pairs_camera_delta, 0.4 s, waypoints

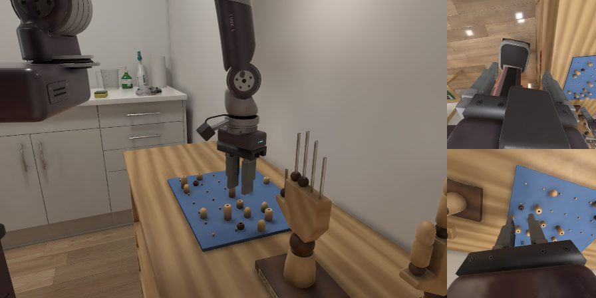R 36 77 644, -1 95 31, -72 -22 66, 30. L -470 -156 862, 0 95 31, 100 -3 7, 94. Base. Camera 394, 0 -95 -31

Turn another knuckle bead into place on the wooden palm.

R: position x=+0 y=+92 z=+29 rotation rx=-0.3 ry=+5.6 rz=+1.4 | L: position x=+0 y=+0 z=+0 | base forward=+0 left=+0 turn_left=+0.0
